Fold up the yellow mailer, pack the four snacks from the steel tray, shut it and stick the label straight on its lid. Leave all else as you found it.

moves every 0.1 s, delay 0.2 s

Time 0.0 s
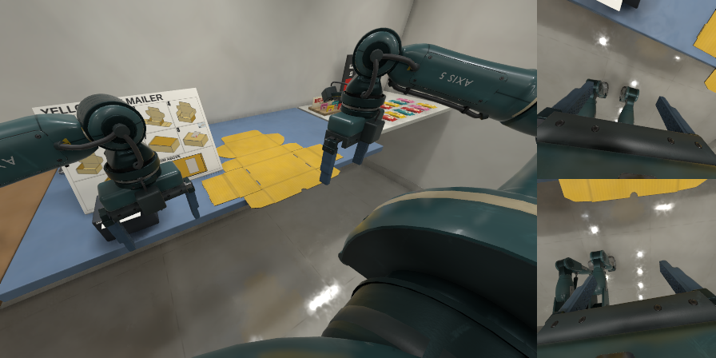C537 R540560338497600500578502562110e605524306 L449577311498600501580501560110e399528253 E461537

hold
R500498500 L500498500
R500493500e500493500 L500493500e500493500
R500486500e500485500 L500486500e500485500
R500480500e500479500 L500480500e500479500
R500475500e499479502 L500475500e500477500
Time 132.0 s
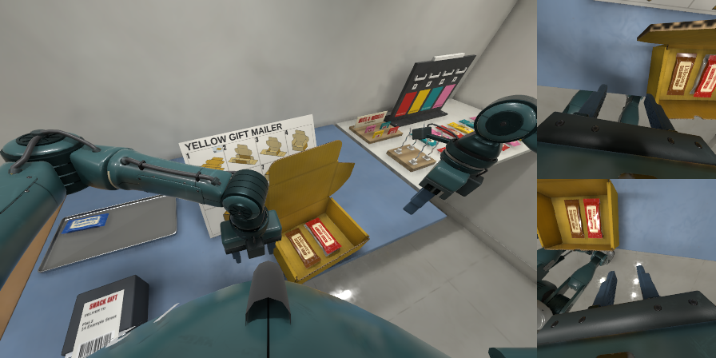C545 R581589319483599500575513564036e631538255 L489611298499600503598500521065e416548307 E500545

L438504517500521500500
L437505517500521500503
L437506518500520501500
L438506519500520501500e466491457
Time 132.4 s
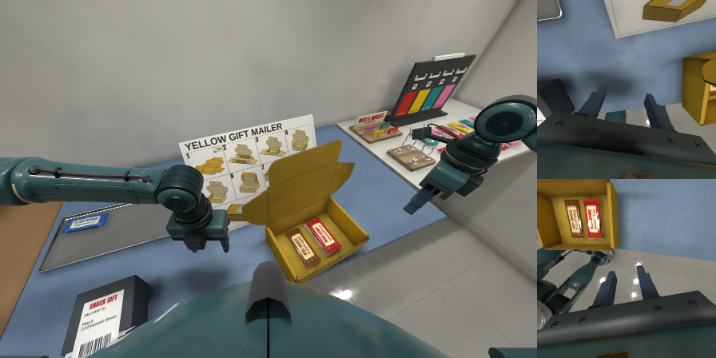C545 R581589319483599499575513564036e631538255 L462612303500600503600500492065e390544292 E500545

L439506519500521501500
L439506519500521501500
L438506518500520501500
L437505518500520500500
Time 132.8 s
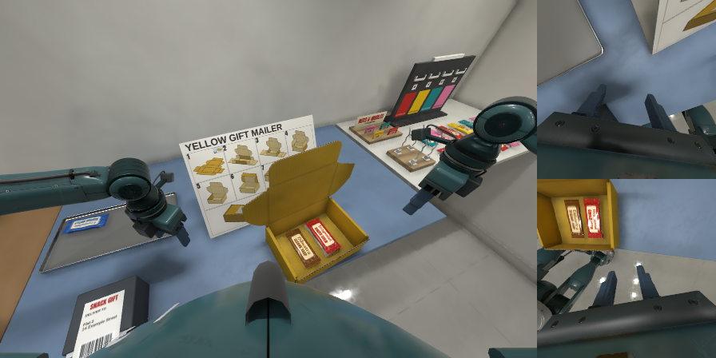C545 R582589319483599500575513564036e631538255 L435616311500600503593501463068e374541273 E500545

L437504518501521500500
L438504518501521500505
L439504518500521501500
L439504517500521501500
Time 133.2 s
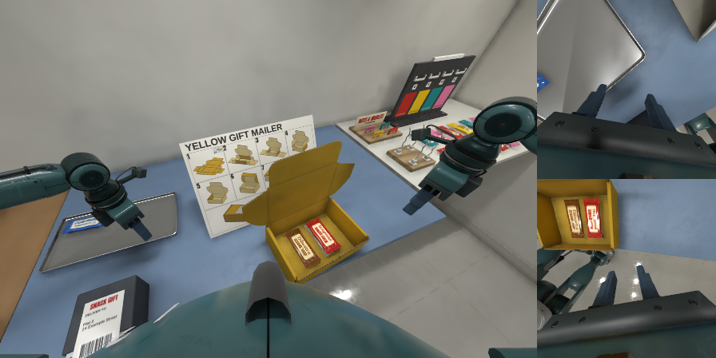C545 R582589319483599500575513564036e631538255 L408618318502600503578500438068e368541259 E500545

L438505517500521501500
L438505518501521501500e501499506
L439505519501521500500e504500513
L439504519501520500500e506502517
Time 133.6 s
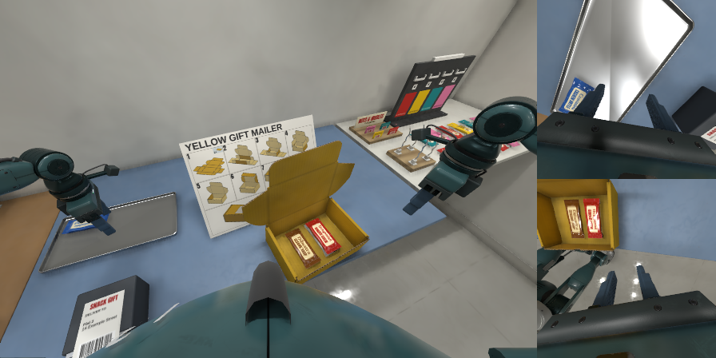C545 R582589319483599500575513564036e631538255 L381620325502600502556500417073e367541256 E500545

L441505518500520501503
L445505517500519501500
L464503511501513501500
L486501505501506501496
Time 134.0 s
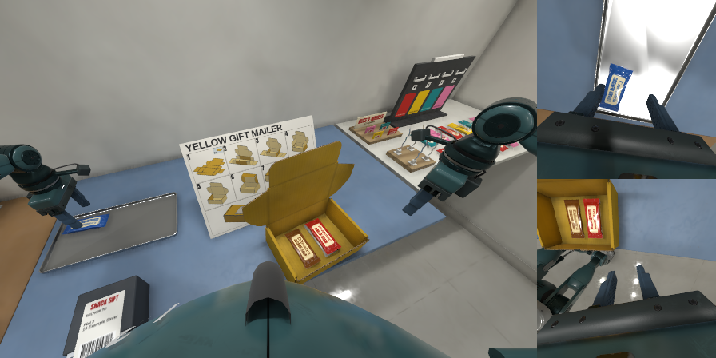C545 R582590319483599500575513564036e631538255 L355622332503600501530501404076e370542263 E500545

hold
hold
hold
hold
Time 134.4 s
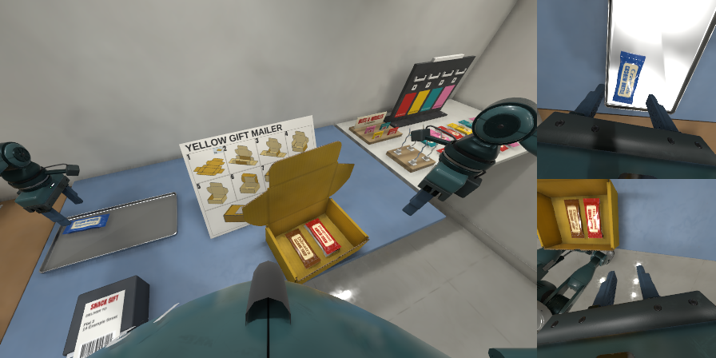C545 R581590319483599500575513564036e631538255 L348623334503600502521501402072e372545268 E500545

L500513500500499500493
L500525500
L501531499500499500494
L501528499
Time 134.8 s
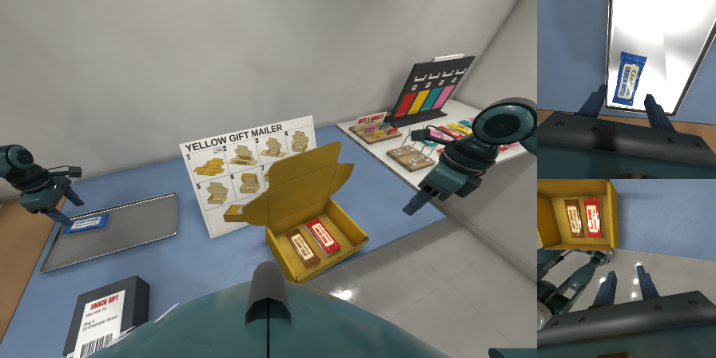C545 R581590319483599500575513564036e631538255 L348626334502600502522501403065e372545269 E500545

L501523500
L500517501
L500509500
hold
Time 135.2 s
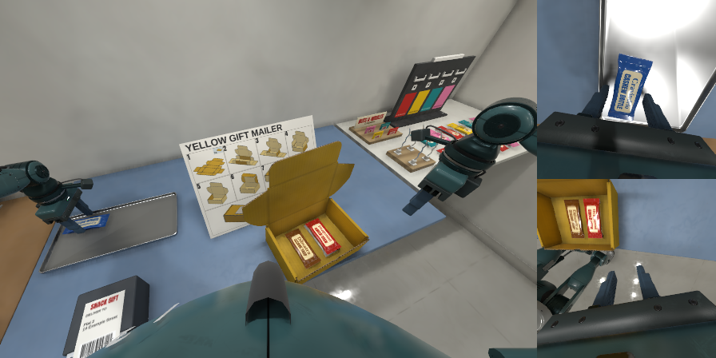C545 R581590319483599500575513564036e631538255 L349637334502600502523501403059e375551272 E500545

L500500500
L500500500500500500493
hold
hold
L500500500500500500493
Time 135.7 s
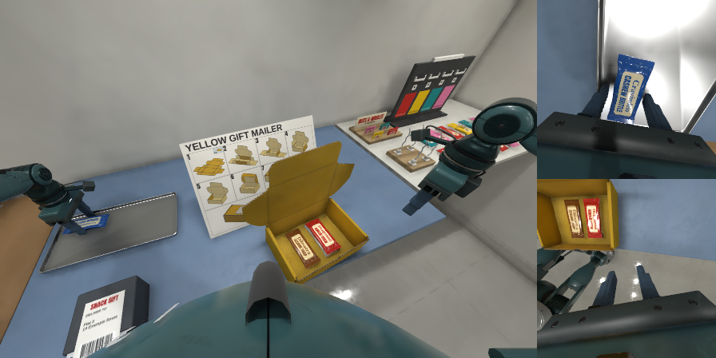C545 R581590319483599500575513564036e631538255 L349639334502600502523502403059e376552273 E500545

hold
hold
L500498500
L500489500500500500493
L500478500500500500504e493486495
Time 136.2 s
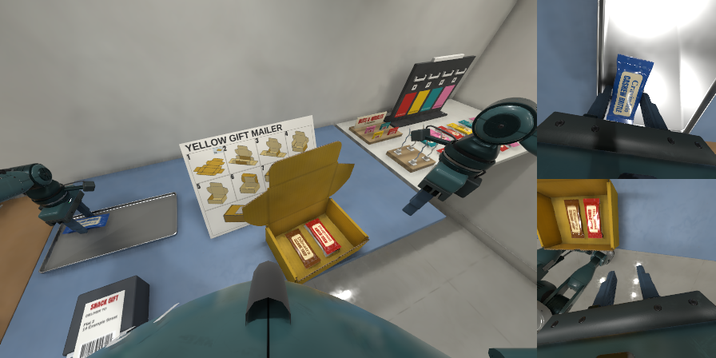C545 R581590319483599500575513564036e631538255 L349639334502600502523502403049e376552273 E500545

L500472500e493482492
L499473499
L499483500
L500495500
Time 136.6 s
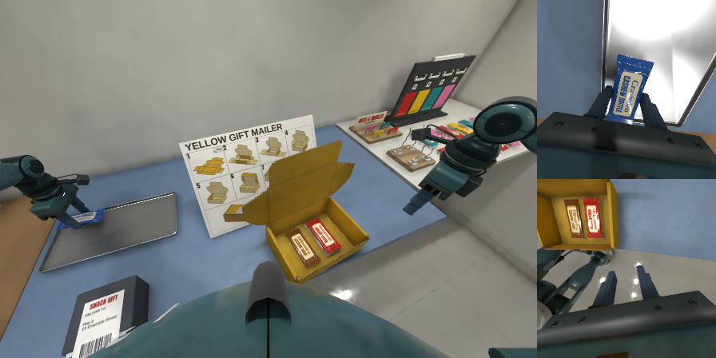C545 R581589319483599499575513564036e631538255 L349630334502600502523502403049e373547270 E500545

hold
hold
L519487494500497500500
L538474488500493500500
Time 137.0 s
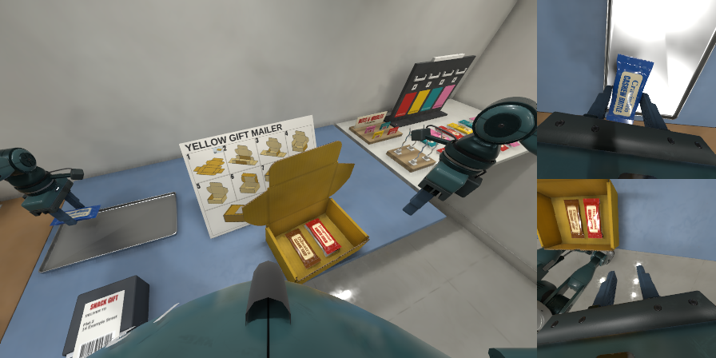C545 R582589319483599499575513564036e631538255 L349626334502600502523502403049e373545269 E500545

L550476483500487500500
L557487482499481499500
L560495482499477499500
L562496481500476500500
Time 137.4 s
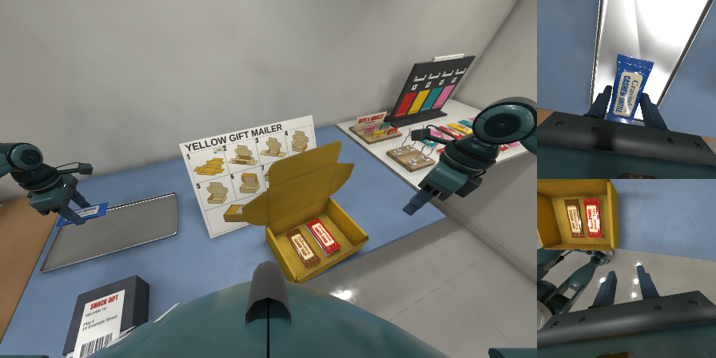C545 R581589319483599500575513564036e631538255 L365619329501600503536502407049e368541260 E500545

L563496480500476500500
L563496480499476499500
L561497480499476499500e501498507
L561497480499476499500e503497512
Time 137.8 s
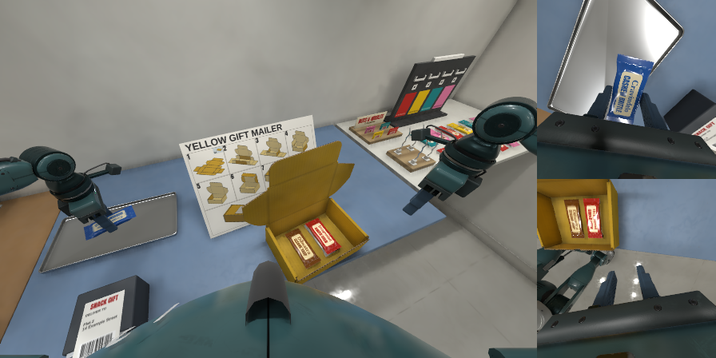C545 R581589319483599499575513564036e631538255 L392617321500600503566502425049e366540254 E500545

L562496481500476499500
L561497480500476499500
L560497480500476499500
L561497480499476499500
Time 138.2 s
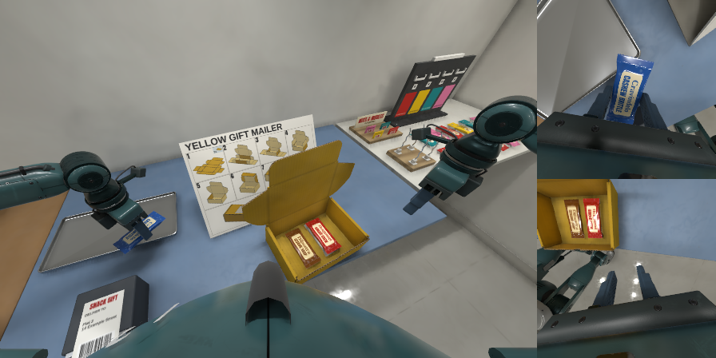C545 R581589319483599499575513564036e631538255 L418615313500600503588502452049e368540259 E500545

L561496481499476499500e522502541
L560496481499476500500e528503545
L560496481500476500500e532503546
L560496481500476499500
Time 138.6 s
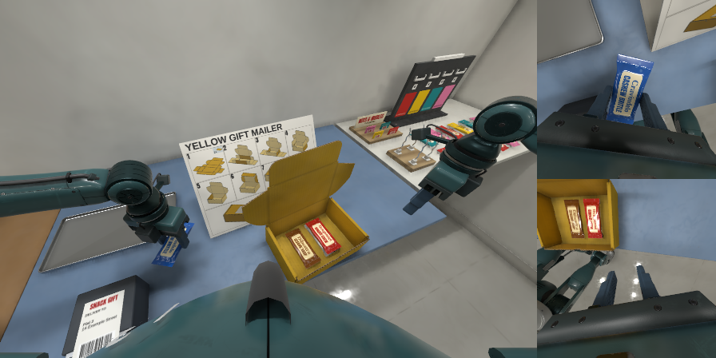C545 R581589319483599500575513564036e631538255 L444613306499600503599501485049e374541273 E500545

L561496482500475499500
L561496482500476499500
L562497488500478500500e559510539
L563498496500482500500e564508533
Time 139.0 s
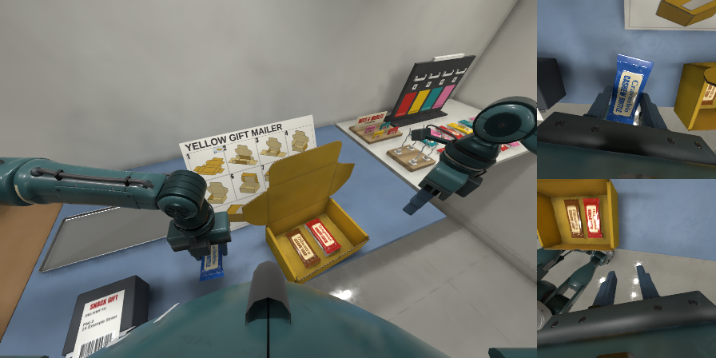C545 R582589319483599499575513564036e631538255 L470612298498600502598501520049e391544293 E500545

L562498508500488499500e561505525
L559498519500494499500e555502518
L557499528
L556500530
